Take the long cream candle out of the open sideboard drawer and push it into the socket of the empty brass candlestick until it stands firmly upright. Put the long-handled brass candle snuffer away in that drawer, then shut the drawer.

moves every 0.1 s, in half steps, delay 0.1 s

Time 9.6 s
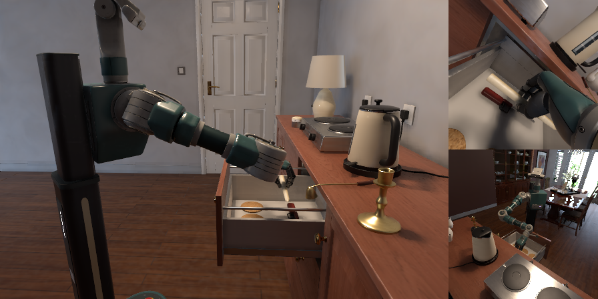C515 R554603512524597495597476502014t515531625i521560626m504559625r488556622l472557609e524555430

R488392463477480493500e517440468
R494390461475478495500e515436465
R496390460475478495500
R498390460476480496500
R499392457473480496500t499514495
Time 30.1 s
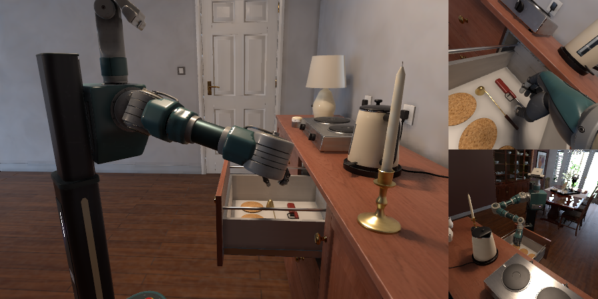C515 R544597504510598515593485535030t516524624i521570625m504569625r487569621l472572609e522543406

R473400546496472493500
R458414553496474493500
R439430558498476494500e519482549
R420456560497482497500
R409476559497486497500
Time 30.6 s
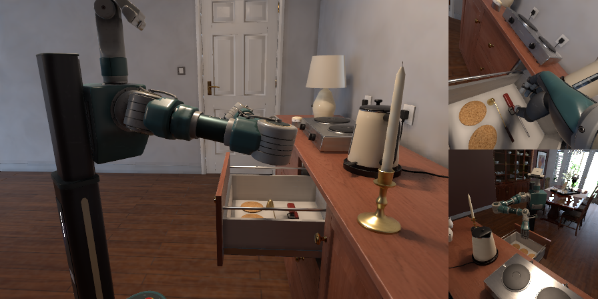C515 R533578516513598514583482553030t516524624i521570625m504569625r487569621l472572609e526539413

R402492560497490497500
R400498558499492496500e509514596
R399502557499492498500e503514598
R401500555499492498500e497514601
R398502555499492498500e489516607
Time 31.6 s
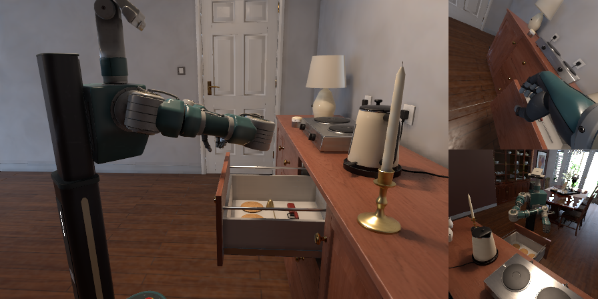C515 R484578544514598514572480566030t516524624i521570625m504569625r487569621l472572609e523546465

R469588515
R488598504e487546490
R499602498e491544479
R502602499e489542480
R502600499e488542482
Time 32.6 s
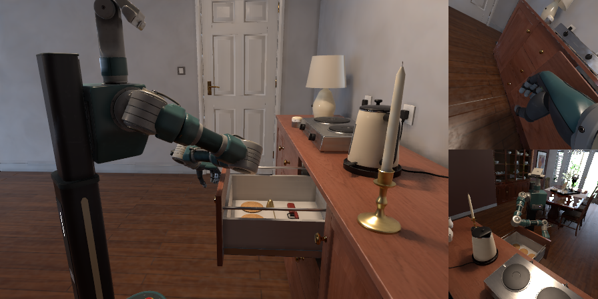C515 R479621547514598514571480567030t516524624i521570625m504569625r487569621l472572609e514565466

hold
hold
R508498501
R520498499
R530500499
R533500496
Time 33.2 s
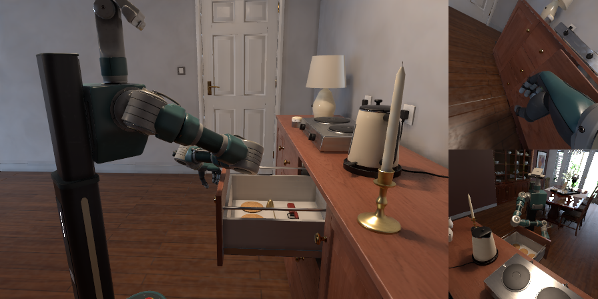C515 R483621547514598514571480567030t516524624i521570625m504569625r487569621l472572609e515565464

R540500496502504496500
R557500494503510495500
R577498494503516495500e517486473
R593498491503518495500l497502500e520480471
R605498486505522493500l496503500e519482466
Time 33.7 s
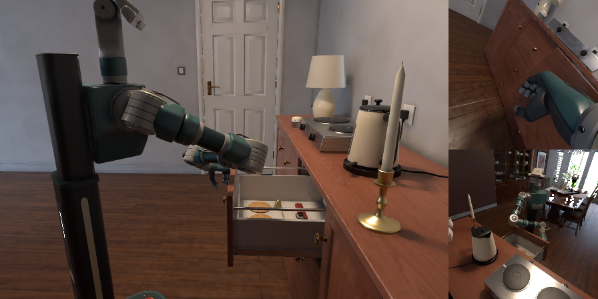C515 R498621546519597514576476561030t516524624i521570625m504569625r488569621l475571609e518562458

R609498485505522493500l496502499e516484466
R606498488505522493500r500501501l496502499e513488471
R608498490505520491500l496502500e511488476
R605500489505520491500r499502501e509490480
R608498487504520492500r499501500l496502500e507490484
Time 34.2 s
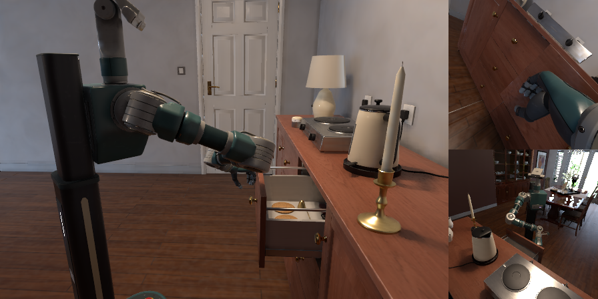C515 R524621544528595514583468545030t516524624i521570625m504569625r488570622l473571609e522559452

R606498488505520493500l496503500e505492488
R609498488505522493500e504492492
R605498489506520492500l497502501e503494497
R599498489504520492500r499502500
R584498489502516493500
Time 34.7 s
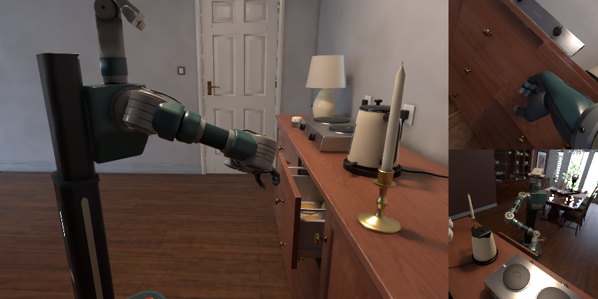C515 R551621542536593511588462530030t516524624i521570625m504569625r488568621l470573609e522557451

R568498491503512495500l499499500
R552498494503508497500r499504500l502499500
R539498494l503498500
R535498495502502499500
R535498495r499505501
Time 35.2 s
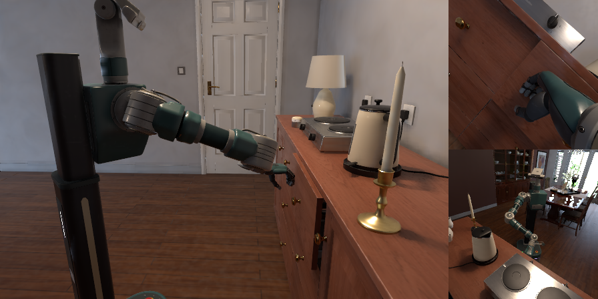C515 R564621541539592511588460524030t516524624i521570625m504569625r487568621l472572610e522557451

R535498495
R529496494r499506501
R514496499r500502501
Rr500502501
R502500499
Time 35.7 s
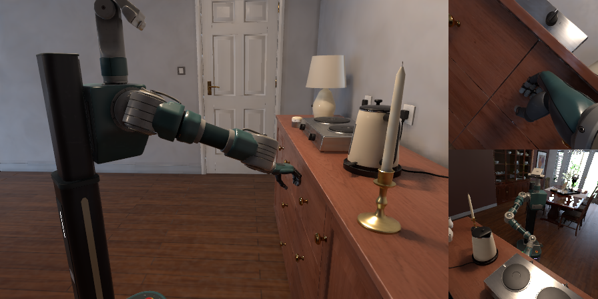C515 R569621540539591511588459523030t516524624i521570625m504569625r487568622l472572610e523557451

Rr500504501
R499500498t499496500i500504500m500504500r500509500l500504500
R484494500t499490500i500509500m500511500r501511500l500510500e503494503
R464488503t500485500i500514500m500514500r501520500l501513500e503494503
R435476506500500500500t500483500i500516500m500518500r500526499l501514499e503494503
R414470508m500511500r500514499
R404464509r499504500
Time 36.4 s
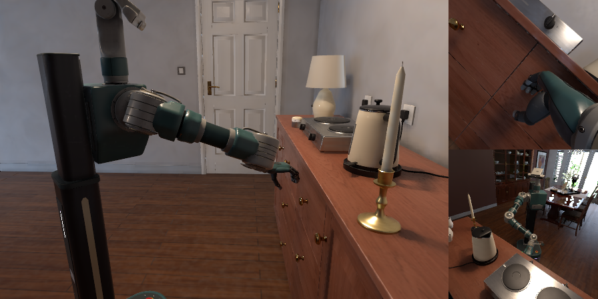C515 R560618541539591511588459523063t515508624i521586625m504586625r488592621l473587609e523556451

R407466509t500498500r500496501l500501500
R425474507
R448482506r500498500l500501500
R474490503l499502500e500496510
hold
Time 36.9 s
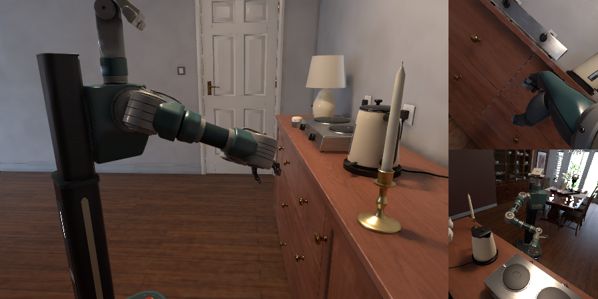C515 R543612542539591511588459523070t515504624i521589625m504589625r488590622l473590609e522556452

hold
R497500500
hold
hold
R497500500
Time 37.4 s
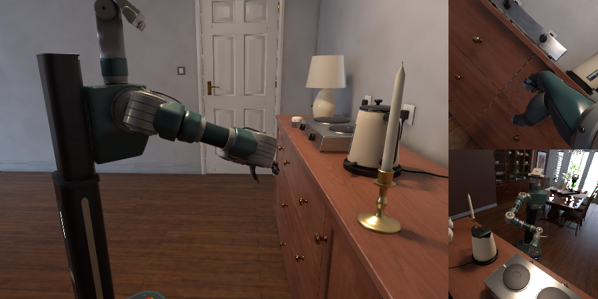C515 R542611542539591511588459523070t515504624i521589625m504589625r488590622l473590609e523556453

hold
hold
hold
hold
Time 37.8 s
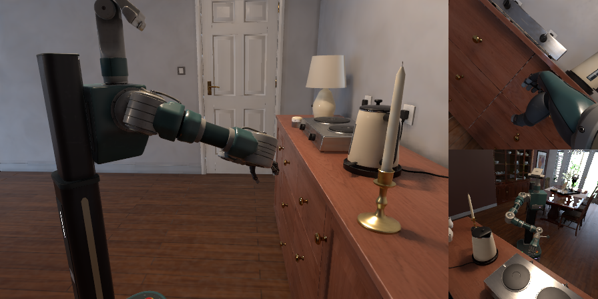C515 R542611542539591511588459523070t515504624i521589625m504589625r488590622l473590609e523556453

hold
hold
hold
hold
hold
hold
hold
hold
hold
hold
hold
R497500500
done
